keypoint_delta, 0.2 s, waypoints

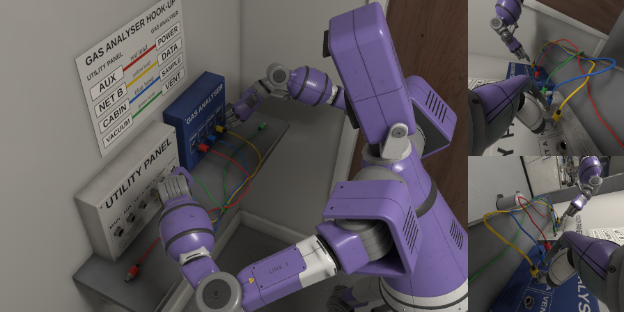R -17 967 1199, -61 74 30, -42 2 -91, 12, tips 19 29 124, 16 67 125, 7 44 65, -10 42 58. L -188 969 885, -56 76 33, -52 -1 -85, 18, tips 16 -24 124, 15 -70 125, 7 -45 67, -10 -41 62. Base. Camera 1108, 0 68 73, 100 0 0

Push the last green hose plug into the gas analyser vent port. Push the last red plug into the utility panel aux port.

R528491493525500528509500527t497498500i499500500m499500506r500499505 L509490479494501471481501477t500501500i500499500m500501506r500500503 B500500500
